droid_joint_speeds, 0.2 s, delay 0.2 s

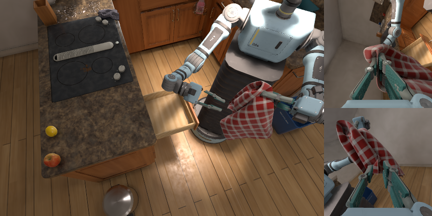R joints 56 16 60 100 -102 146, 504 -100 1299, -4 100 -9, 87 -1 -50, 26. L joints 74 5 66 92 -108 68, 472 28 1426, -14 -96 -24, -31 27 -91, 3. Torso joints 503. Camera 923 -159 1970, -39 -20 -90, -45 89 0

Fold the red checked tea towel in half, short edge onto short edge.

[0.00, -0.08, 0.04, -0.06, 0.04, 0.03, 0.84, 0.00, 0.00, -0.01, 0.00, 0.00, 0.00, 1.00, 0.000]
